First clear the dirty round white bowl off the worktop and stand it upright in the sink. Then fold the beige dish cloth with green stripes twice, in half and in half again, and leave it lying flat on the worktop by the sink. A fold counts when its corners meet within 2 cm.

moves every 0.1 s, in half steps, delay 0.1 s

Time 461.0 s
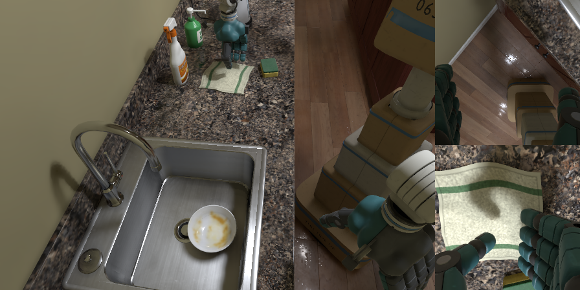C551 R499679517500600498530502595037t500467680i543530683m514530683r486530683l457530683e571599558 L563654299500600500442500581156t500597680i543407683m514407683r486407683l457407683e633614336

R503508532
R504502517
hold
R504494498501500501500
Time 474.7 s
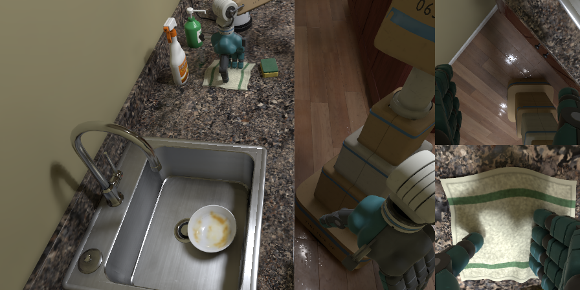C551 R496688511500600500526500597076t500448680i543550684m514550684r486550684l457550684e570613548 L563654299500600500442500581156t500597680i543407683m514407683r486407683l457407683e633614336

hold
Rt500499500
hold
hold
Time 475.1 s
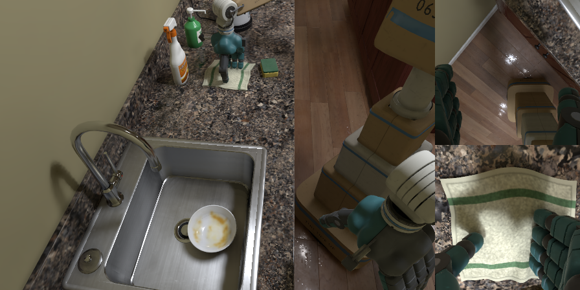C551 R496688511500600500526500597076t500448680i543550684m514550684r486550684l457550684e570613548 L562654299500600500442500581156t500597680i543407683m514407683r486407683l457407683e632614336

hold
Rt500499500
hold
R503498500
R503500500
hold
Rt500502500i500499500m500499500r500499500l500499500
Rt500505500i500498500m500498500r500498500l500498500
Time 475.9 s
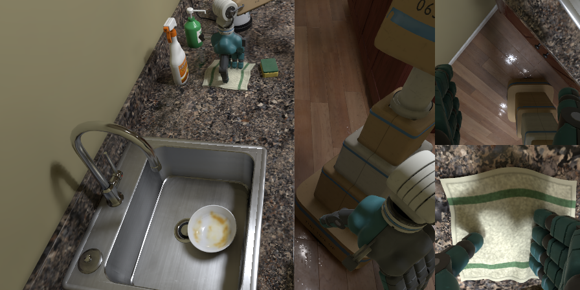C551 R496688511500600500526500597077t500447680i543550684m514550684r486550684l457550684e570613548 L563654299500600500442500581156t500597680i543407683m514407683r486407683l457407683e633614336

Rt500507500i500497500m500497500r500497500l500497500
hold
Rt500510499i500495500m500495500r500495500l500495500
R504500501i500495500m500495500r500495500l500495500
Rt500509498i500494499m500494499r500494499l500494499
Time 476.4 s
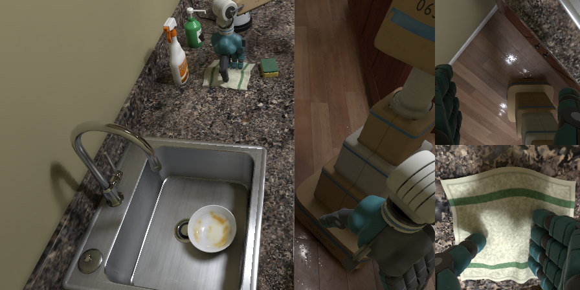C551 R495688511500600500526500597069t500453680i543547684m514547684r486547684l457547684e570613548 L563654299500600500442500581156t500597680i543407683m514407683r486407683l457407683e632614336

Rt500506499i500495499m500495499r500495499l500495499
Ri500495500m500495500r500495500l500495500
Rt500501500
hold
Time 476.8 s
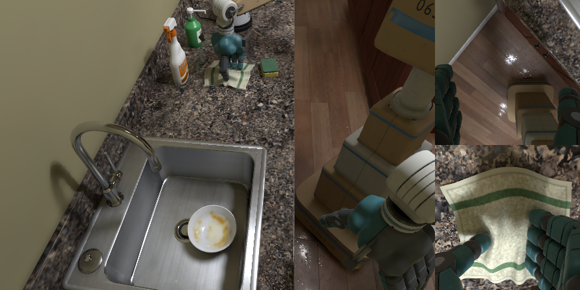C551 R496688511500600500526500597055t500460679i543541683m514541683r486541683l457541683e570613548 L563654299500600500442500581156t500597680i543407683m514407683r486407683l457407683e632614336

R503500500497500500500t500500501i500498500m500498500r500498500l500498500
Rt500502501i500497500m500497500r500497500l500497500
hold
Rt500506500i500496500m500496500r500496500l500496500
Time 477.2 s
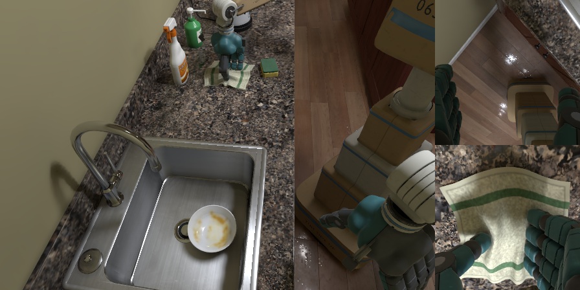C551 R496688511500600500526500597053t500460680i543539683m514539683r486539683l457539683e570613548 L563654299500600500442500581156t500597680i543407683m514407683r486407683l457407683e632614336

Rt500508499i500495500m500495500r500495500l500495500
Rt500511497i500494499m500494499r500494499l500494499
R503498500t500510498i500494499m500494499r500494499l500494499
Rt500509498i500494499m500494499r500494499l500494499
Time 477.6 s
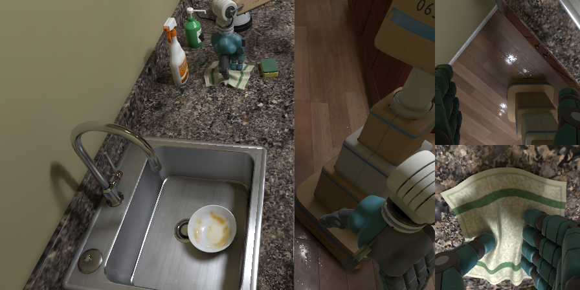C551 R495688511500600500526500597038t500469678i543533683m514533683r486533683l457533683e570613548 L563654299500600500442500581156t500597680i543407683m514407683r486407683l457407683e632614336

R504500498t500505500i500496500m500496500r500496500l500496500
Rt500504500i500496500m500496500r500496500l500496500
hold
Rt500502500i500497500m500497500r500497500l500497500
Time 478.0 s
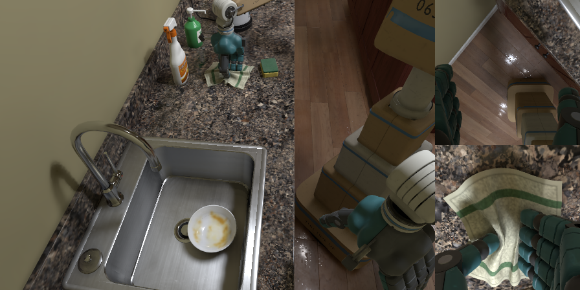C551 R496689511500600500526500597029t500474678i543528682m514528682r486528682l457528682e570613548 L563654299500600500442500581156t500597680i543407683m514407683r486407683l457407683e632614336

hold
Rt500503500i500497500m500497500r500497500l500497500
R503500500t500503500
Rt500507499i500496500m500496500r500496500l500496500
Rt500507499i500496500m500496500r500496500l500496500
Rt500510497i500494499m500494499r500494499l500494499
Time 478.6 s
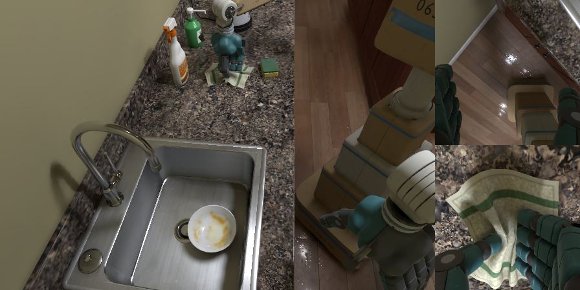C551 R495689511500600500526500597020t500478678i543524682m514524682r486524682l457524682e570613548 L563654299500600500442500581156t500597680i543407683m514407683r486407683l457407683e632614336

hold
Rt500507497i500495499m500495499r500495499l500495499
Rt500504499
Rt500502500i500498500m500498500r500498500l500498500
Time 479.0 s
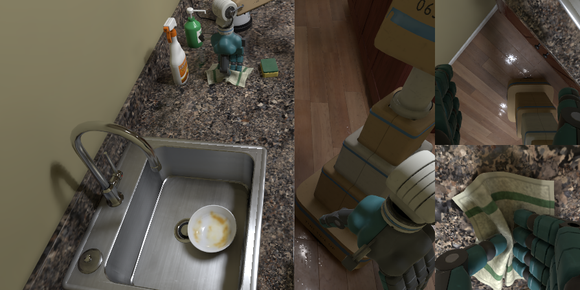C551 R495689511500600499526501597007t500486675i543519681m514519681r486519681l457519681e570613548 L563654299500600500442500581156t500597680i543407683m514407683r486407683l457407683e632614336

Rt500500502i500499501m500499501r500499501l500499501
R506498500500500500500t500498502i500500501m500500501r500500501l500500501
Rt500497502
Rt500496502i500500501m500500501r500500501l500500501
R503500500t500496502i500501501m500501501r500501501l500501501
Rt500495502
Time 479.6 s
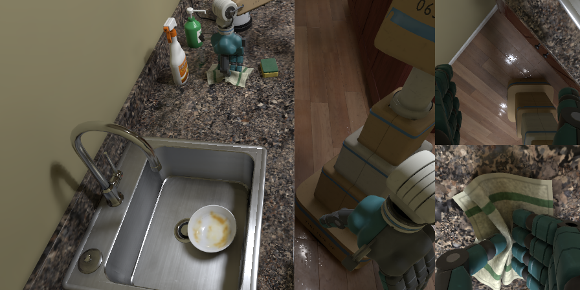C551 R495689511500600500526500597009t500484678i543518682m514518682r486518682l457518682e570613548 L563654299500600500442500581156t500597680i543407683m514407683r486407683l457407683e632614336

hold
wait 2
Rt500497501i500502501m500502501r500502501l500502501
R503500497
R503500494t500491502i500507501m500507501r500507501l500507501
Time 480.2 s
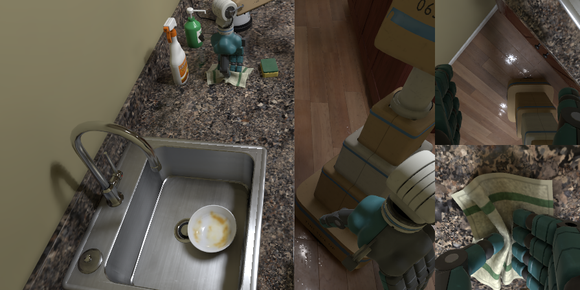C551 R495688511500600500526500597013t500480679i543519683m514519683r486519683l457519683e570614548 L563654299500600500442500581156t500597680i543407683m514407683r486407683l457407683e632614336

R503502494t500494502i500504501m500504501r500504501l500504501
R503502494t500490501i500507500m500507500r500507500l500507500
R503502494t500491501
R503502494t500489500i500508500m500508500r500508500l500508500
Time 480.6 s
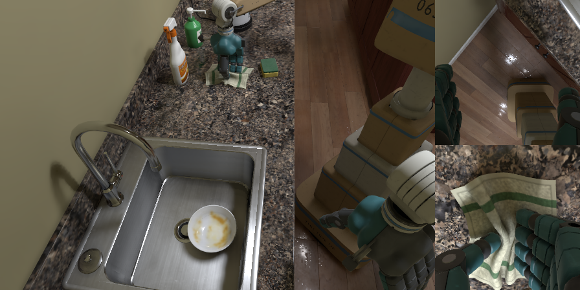C551 R495688509500600500526500597024t500474680i543524683m514524683r486524683l457524683e569614547 L563654299500600500442500581156t500597680i543407683m514407683r486407683l457407683e632614336

R503502494t500490501i500507501m500507501r500507501l500507501
R503502494t500488500i500510500m500510500r500510500l500510500
R503502494t500490500
R504502496t500487500i500511500m500511500r500511500l500511500
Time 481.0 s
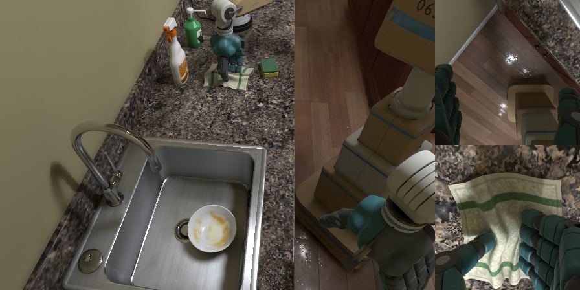C551 R494688507500600500526500597045t500463680i543534683m514534683r486534683l457534683e569615546 L563654299500600500442500581156t500597680i543407683m514407683r486407683l457407683e632614336

R504502496i500509500m500509500r500509500l500509500
R503502494t500486499i500513500m500513500r500513500l500513500
R503502494
R504500496t500487499i500511500m500511500r500511500l500511500
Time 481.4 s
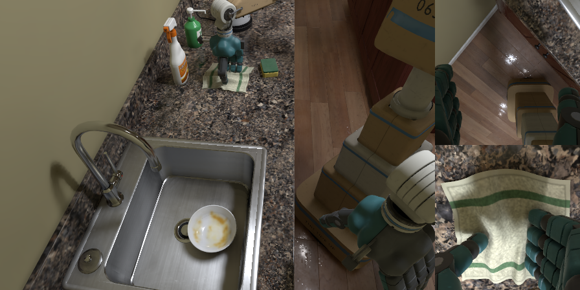C551 R494688506500600500526500597065t500453680i543544683m514544683r486544683l457544683e569616545 L563654299500600500442500581156t500597680i543407683m514407683r486407683l457407683e632614336

R504500496t500489499i500510500m500510500r500510500l500510500
R503500494t500496500i500504500m500504500r500504500l500504500
R503498494t500503501i500498501m500498501r500498501l500498501
R503498494t500509501i500495501m500495501r500495501l500495501
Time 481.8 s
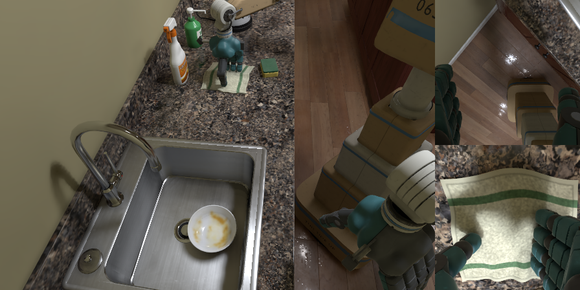C551 R494689505500600500526500597082t500445679i543552683m514552683r486552683l457552683e568617544 L563654299500600500442500581156t500597680i543407683m514407683r486407683l457407683e632614336

R501500493t500512500i500494500m500494500r500494500l500494500
R501500493t500509500i500496500m500496500r500496500l500496500
R504500493t500503500i500498500m500498500r500498500l500498500
R503500494t500492500i500505500m500505500r500505500l500505500
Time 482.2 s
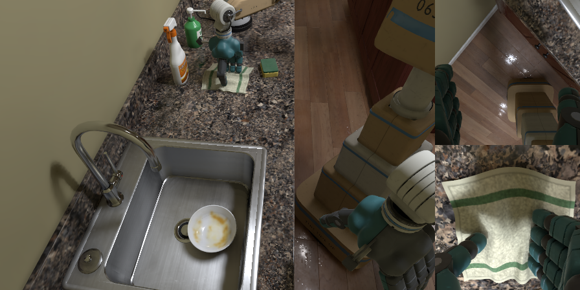C551 R493688504500600500526500597068t500454680i543547683m514547683r486547683l457547683e568618543 L563654299500600500442500581156t500597680i543407683m514407683r486407683l457407683e632614336

R503500494t500488501i500508500m500508500r500508500l500508500
R503500494t500487501i500508500m500508500r500508500l500508500
Rt500488500i500507500m500507500r500507500l500507500
Rt500491500
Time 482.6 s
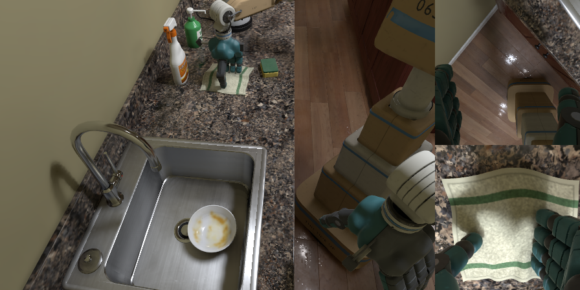C551 R493688502500600500526500597083t500445680i543554683m514554683r486554683l457554683e567618542 L563654299500600500442500581156t500597680i543407683m514407683r486407683l457407683e632614336

Rt500492500i500504500m500504500r500504500l500504500
R504498501
R504494501t500496500
R504490501t500502500i500499500m500499500r500499500l500499500
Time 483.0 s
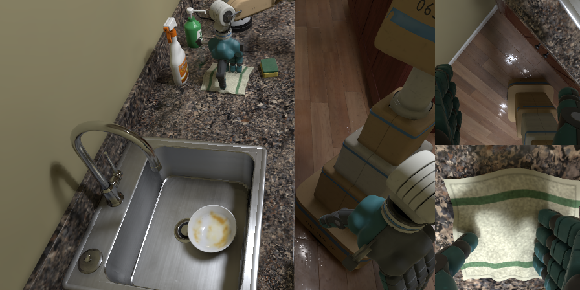C551 R493688502500600500526500597092t500439680i543557683m514557683r486557683l457557683e567618542 L563654299500600500442500581156t500597680i543407683m514407683r486407683l457407683e633614336

R504482501t500508500i500496500m500496500r500496500l500496500
R503474503t500513499i500494500m500494500r500494500l500494500
R503468503500496500500t500510499i500496500m500496500r500496500l500496500
R503466503500490500500t500504500i500499500m500499500r500499500l500499500
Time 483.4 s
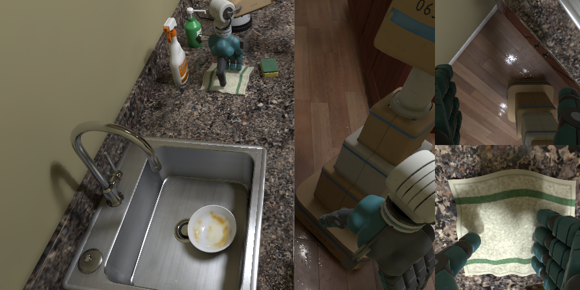C551 R493685503500600500526500597082t500445680i543553683m514553683r486553683l457553683e567616543 L563654299500600500442500581156t500597680i543407683m514407683r486407683l457407683e633614336

R499466507500484500500t500492500i500506500m500506500r500506500l500506500
R496470513500482500500t500492501i500503501m500503501r500503501l500503501
R492472517500484500500i500503500m500503500r500503500l500503500
R492474517500486500500t500497500i500499500m500499500r500499500l500499500
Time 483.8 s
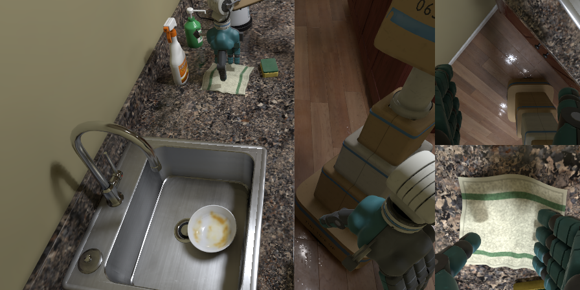C551 R492679505500600500514500599088t500442680i543556684m514556684r486556684l457556684e566612546 L563654299500600500442500581156t500597680i543407683m514407683r486407683l457407683e633614336

R492478517500488500500t500495500i500505500m500505500r500505500l500505500
R495484512500490500500t500490500i500510500m500510500r500510500l500510500
R497490506t500488500i500512500m500512500r500512500l500512500
Ri500509500m500509500r500509500l500509500
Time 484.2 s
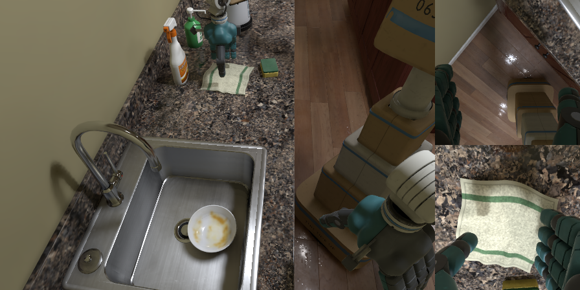C551 R490676508500600500506500600104t500435681i543564684m514564684r486564684l457564684e564608547 L563654299500600500442500581156t500597680i543407683m514407683r486407683l457407683e633614336

R504494501
R504494501
hold
Rt500497500i500502500m500502500r500502500l500502500
Rt500490502i500509501m500509501r500509501l500509501
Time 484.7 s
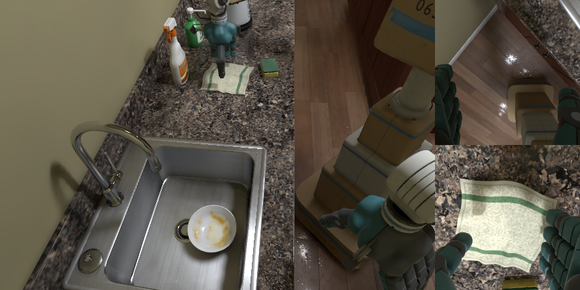C551 R490675508500600500506500600113t500429681i543568684m514568684r486568684l457568684e564607547 L563654299500600500442500581156t500597680i543407683m514407683r486407683l457407683e633614336

Rt500482501i500515501m500515501r500515501l500515501
Rt500478500i500515501m500515501r500515501l500515501
Rt500485499i500516499m500516499r500516499l500516499
Ri500511499m500511499r500511499l500511499
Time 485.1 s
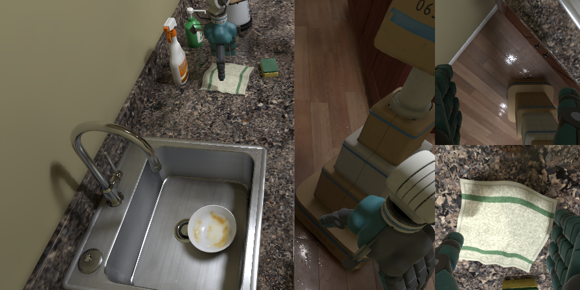C551 R490675508500600500506500600147t500411682i543584685m514584685r486584685l457584685e564607547 L563654299500600500442500581156t500597680i543407683m514407683r486407683l457407683e633614336

Rt500495499i500507499m500507499r500507499l500507499
hold
Ri500500499m500500499r500500499l500500499
R503496503500496500500t500502500i500499500m500499500r500499500l500499500
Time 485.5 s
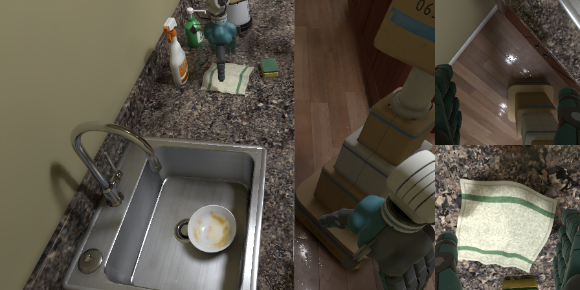C551 R490675508500600500506500600156t500404681i543593684m514593684r486593684l457593684e564607547 L563654299500600500442500581156t500597680i543407683m514407683r486407683l457407683e633614336

R502496504500492500500t500506502i500498501m500498501r500498501l500498501
R502496507499486501500t500504500i500495500m500495500r500495500l500495500
R502496510499480501500t500504499i500495500m500495500r500495500l500495500
R502498513500476500500i500495500m500495500r500495500l500495500
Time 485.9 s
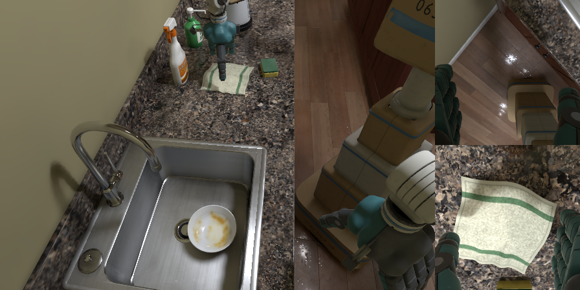C551 R490676509500600499498501600155t500408682i543589684m514589684r486589684l457589684e564607547 L563654299500600500442500581156t500597680i543407683m514407683r486407683l457407683e633614336

R499498516501472501500t500503499i500496500m500496500r500496500l500496500
R499498516501468501500t500507499i500491500m500491500r500491500l500491500
R501498517500468500500t500504501i500501500m500501500r500501500l500501500
R501498517500470500500t500507502i500498500m500498500r500498500l500498500
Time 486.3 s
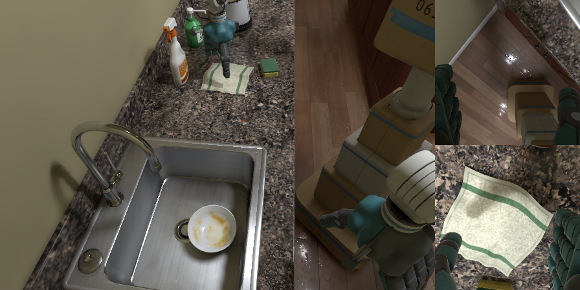C551 R489676512500600500475500597142t500414681i543582684m514582684r486582684l457582684e565606548 L563654299500600500442500581156t500597680i543407683m514407683r486407683l457407683e633614336

R501498520501470501500t500501499i500499499m500499499r500499499l500499499
R502498518501470501500t500506499i500491499m500491499r500491499l500491499
R499498518500470500500t500508499i500489500m500489500r500489500l500489500
R498498517500470500500t500510499i500488500m500488500r500488500l500488500
